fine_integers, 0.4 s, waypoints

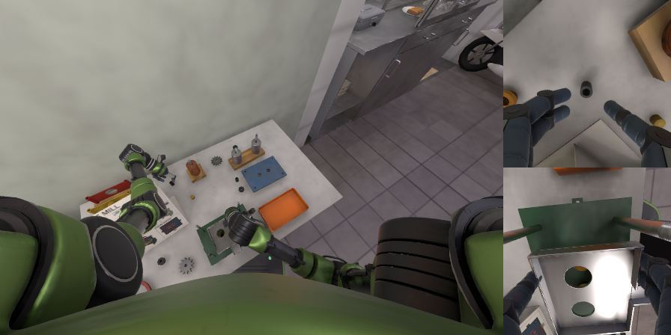R 252 68 157, -3 3 -100, -86 -51 1, 111, tips 0 -64 146, 12 65 147, -12 64 147. L 522 467 73, 0 0 -100, -18 -98 0, 40, tips 0 29 146, 12 -28 147, -12 -28 147. Base. Head 0 60. Camera 100 1 934, 50 0 -87, 0 -100 0
25208,6824,15720,-27228,15508,621,11144,0,-6407,14554,1151,6451,14666,-1152,6443,14684,52163,46722,7322,31260,-2786,-8,3963,0,2903,14567,1152,-2760,14677,-1151,-2781,14687,0,0,0,-10,10458

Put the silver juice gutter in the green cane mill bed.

24968,6911,13223,-27216,15433,700,9697,0,-2530,14596,1152,2831,14768,-1152,2919,14780,52138,46741,7322,31258,-2782,-6,3988,0,2928,14571,1151,-2777,14713,-1152,-2813,14693,6,20,-6,2,10459
